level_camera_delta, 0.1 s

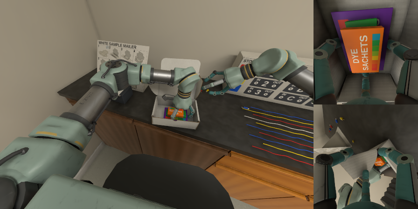R 264 327 444, -61 71 36, -7 41 -91, 66, tips 0 -40 147, 35 20 147, -38 22 147. L 126 470 372, 0 100 0, -31 0 95, 99, tips 0 56 147, 54 -31 147, -47 -26 147. Base. Head 13 46. Camera 487, 0 72 70, 100 0 0

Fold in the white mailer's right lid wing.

R489501506502480508501t500500500i500500500m498500501 L498507500500500501485t500497500i493504501m503501500 B500500500
